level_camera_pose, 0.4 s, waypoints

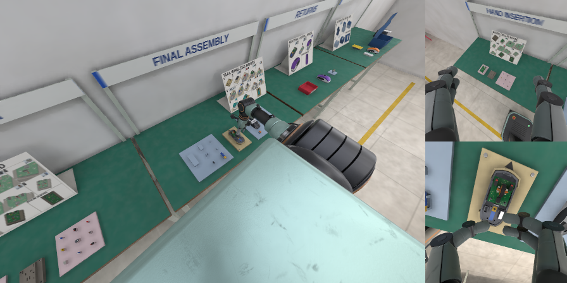R 181 743 567, 1 100 -2, 51 1 86, 20, tips 0 -19 129, 12 18 130, -12 18 130. L -450 113 -134, -70 68 22, 41 14 90, 126, tips 0 75 145, 12 -74 147, -12 -74 147. Base. Head -42 56. Camera 814, 0 83 56, 100 0 0
R545686392501600498551501586020t500500500i500500500m500500500 L387528216430568522541514590126t500500500i500500500m500500500 B500500500 E500500

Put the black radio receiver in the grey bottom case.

R532685377496600498505502600022t500499500i500502500m500502500
